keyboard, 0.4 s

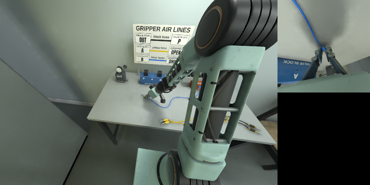R 63 582 484, -37 85 36, -70 0 -71, 13. Base. Camera 607, 0 74 67, 100 0 0

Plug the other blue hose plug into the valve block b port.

> d16 r42 w9 e5 x13
